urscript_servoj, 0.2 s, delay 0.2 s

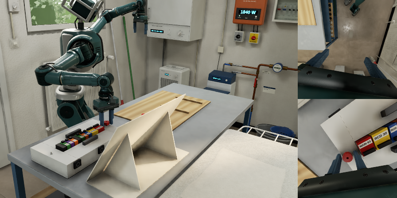R joints 110 127 -107 105 -102 92 40, 169 -609 74, 0 0 -100, -86 -51 0, 38. L joints 139 51 -114 81 -63 110 -117, 446 343 392, 0 0 -100, -57 82 0, 110. Torso joints 423. Base. Camera 156 -1805 624, 16 93 -34, 99 -16 4
servoj([1.9235, 2.2079, -1.8751, 1.8385, -1.7776, 1.6114, 0.6927]) # right
rq_move(168) # right
servoj([2.4266, 0.8973, -1.9913, 1.4204, -1.0989, 1.9145, -2.0360]) # left
rq_move(0) # left
set_torso([0.423])
set_base([0.000, 0.000, 0.0000])

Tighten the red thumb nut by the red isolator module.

servoj([1.8663, 2.1995, -1.8574, 1.8402, -1.7526, 1.5728, -0.1948]) # right
servoj([2.4258, 0.8984, -1.9917, 1.4218, -1.0992, 1.9138, -2.0358]) # left
